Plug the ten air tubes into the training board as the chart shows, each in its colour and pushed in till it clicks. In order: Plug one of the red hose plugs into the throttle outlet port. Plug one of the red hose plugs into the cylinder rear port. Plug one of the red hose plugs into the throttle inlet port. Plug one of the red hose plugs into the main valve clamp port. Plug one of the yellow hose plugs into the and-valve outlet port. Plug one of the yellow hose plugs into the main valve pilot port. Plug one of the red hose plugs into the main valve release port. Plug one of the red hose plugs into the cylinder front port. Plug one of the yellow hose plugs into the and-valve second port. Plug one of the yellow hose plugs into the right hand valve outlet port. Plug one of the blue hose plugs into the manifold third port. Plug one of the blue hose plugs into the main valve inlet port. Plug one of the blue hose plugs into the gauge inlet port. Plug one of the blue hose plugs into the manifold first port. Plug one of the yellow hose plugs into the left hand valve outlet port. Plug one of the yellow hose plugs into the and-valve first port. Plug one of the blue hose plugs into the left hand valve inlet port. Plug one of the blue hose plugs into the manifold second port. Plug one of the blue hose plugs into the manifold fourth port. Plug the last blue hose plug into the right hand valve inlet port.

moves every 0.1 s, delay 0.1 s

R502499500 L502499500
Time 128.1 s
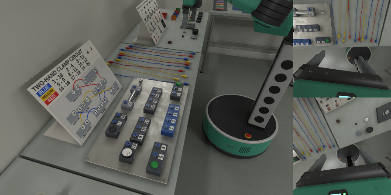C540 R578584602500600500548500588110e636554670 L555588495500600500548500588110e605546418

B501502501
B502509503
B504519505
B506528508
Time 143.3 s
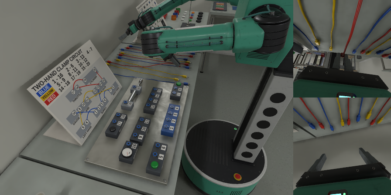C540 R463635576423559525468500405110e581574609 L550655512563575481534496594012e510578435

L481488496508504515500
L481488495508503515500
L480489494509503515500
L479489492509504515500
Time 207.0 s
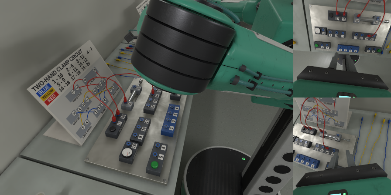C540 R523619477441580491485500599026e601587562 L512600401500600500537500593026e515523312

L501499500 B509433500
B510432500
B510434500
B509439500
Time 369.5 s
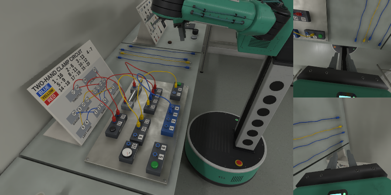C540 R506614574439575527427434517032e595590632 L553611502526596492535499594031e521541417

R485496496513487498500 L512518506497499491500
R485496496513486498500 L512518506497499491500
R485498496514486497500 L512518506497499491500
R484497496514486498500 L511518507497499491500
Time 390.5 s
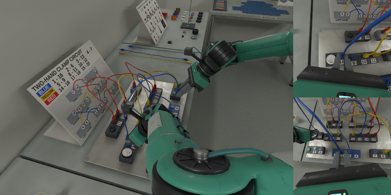C540 R533621401441581504508500600012e607617472 L485648367450581531552500585012e518554271

hold
hold
R501499500
L500500500
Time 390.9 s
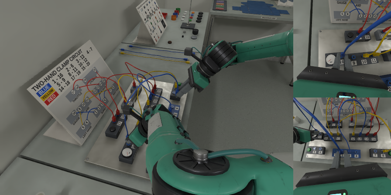C540 R533622401441581505508500600012e606617472 L485648367450581531552500585012e518554271

L500501500
L500502500
L501502499
L501503499
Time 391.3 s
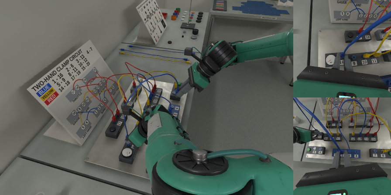C540 R533621401441581505508500600012e606617472 L485649367450581531552500585012e518554272

L501504499
L500505499
L500505499
L500505499
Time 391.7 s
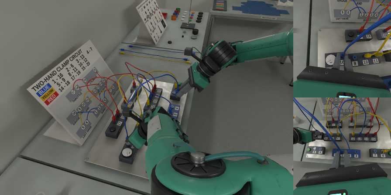C540 R533621401441581505508500600012e606617472 L485651367450581531552500585012e518556272

L500506500
L499507500
L499507500
L499508500
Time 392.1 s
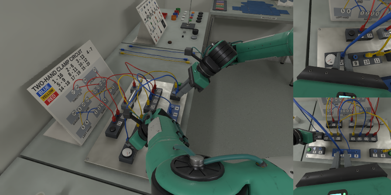C540 R533621401441581505508500600012e606617472 L485652367450581531552500585012e518557272

L499510500
L499510500
L499510500
hold
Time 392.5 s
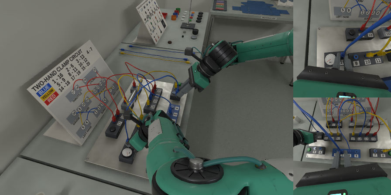C540 R534621401441581505508500600012e606617472 L485653367449580531552500585012e518559272

hold
hold
L499507500e500500506
Re498501500 L499504500
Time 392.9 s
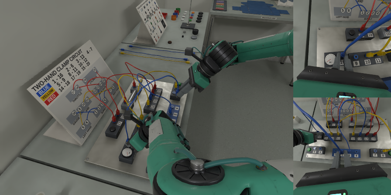C540 R533621401441581505508500600012e606617472 L485653367449580532552500585012e518558272

L499501500
L499499500
L499498500
hold
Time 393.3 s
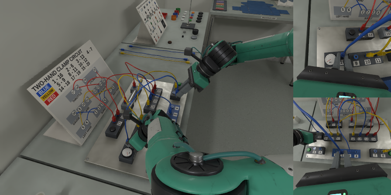C540 R533622401441581505508500600012e606617472 L485653367450581531552500585012e518557273

hold
L499497500
L499496500
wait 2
L499497500500500501514
L499498500500500501506
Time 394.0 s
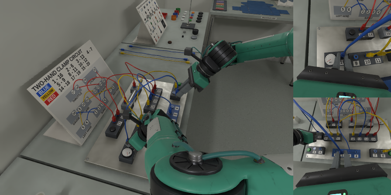C540 R533621401441581505508500600012e606617472 L485653367451581531552499585012e518556273

hold
L502499499
L508494496
L515487492
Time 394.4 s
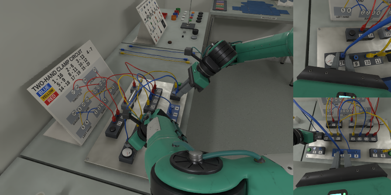C540 R533622401441581505508500600012e606617472 L485653367450581531552500585018e518556272

L523479485499499498500
L530473480497498495500
L534468478496498492500e507469484
R500500499 L535467478495497490500e508465486
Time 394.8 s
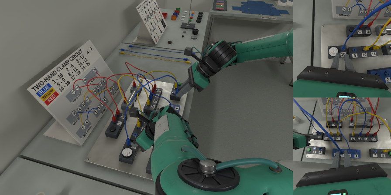C540 R533621401441581505508500600012e606617472 L495644360453584528551500586018e520547264

R497503496 L534467480494497489500
R493507492 L532468481494497489500
R489512487501501500500 L531467481494497488500
R486516483501502500500 L531465481494496488500
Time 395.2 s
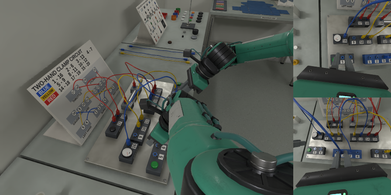C540 R531624399441581505509500600012e604618469 L509631352465592520547499588018e524535258

R486519482500502500500 L530463482494496489500e513474488
R487522484500502501500 L529462482494497489500e513475488
R490524487500502501500 L530462482494497488500e513478486
R493526489500502500500 L530461482494497488500
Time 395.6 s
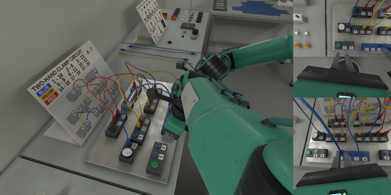C540 R525632392441581507512500599012e601623462 L521615344480597511543499590018e529525252

R496530492500502500500 L528461483494497489500
R497529496500502501500 L525461485494497489500
R499525499 L521467488495497491500
R500517500 L516474492497498493500
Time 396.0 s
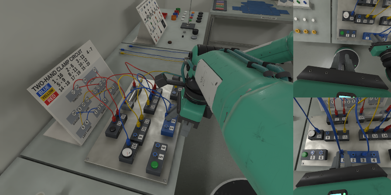C540 R523645389442581509515499599012e603628459 L531600337494600503539500592018e534519246

R501509500 L509485496498499496500
hold
hold
hold
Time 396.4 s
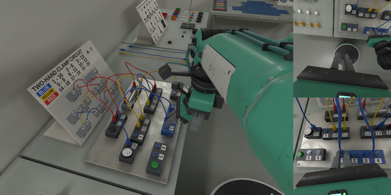C540 R523648389441580509515500599012e604629459 L534595336499600500537500593018e535518246

hold
L502499500
R502500501
R503501502
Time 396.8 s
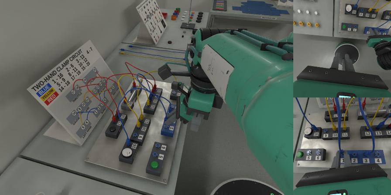C540 R523648389441580509515500599012e605629459 L534595336499600500537500593018e535518246

R503502501
R502502500
R502503500
R502505501e500499502
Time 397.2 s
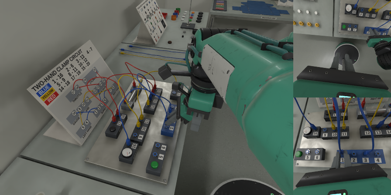C540 R523649390441580509515500599012e606629459 L534595336499600500537500593018e535518246

R501505501 Le501498502
R501504500
R501506500
R500507501
